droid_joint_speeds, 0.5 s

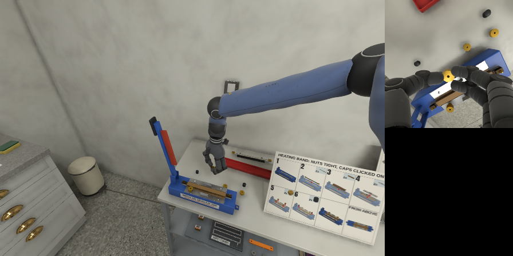R joints 107 16 -120 99 -62 12 -49, 758 2 133, 0 1 -100, -75 -66 0, 12, tips 0 -21 159, 15 13 160, -15 14 160. Torso joints 730. Camera 146 9 767, 83 14 -54, 16 -99 0

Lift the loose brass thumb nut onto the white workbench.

[-0.15, -0.16, 0.19, -0.23, -0.18, -0.03, 1.70, 1.00, 0.000, 0.000, 0.000, 0.000, 0.000, 0.000, 0.000, 0.000, 0.000, 0.002]
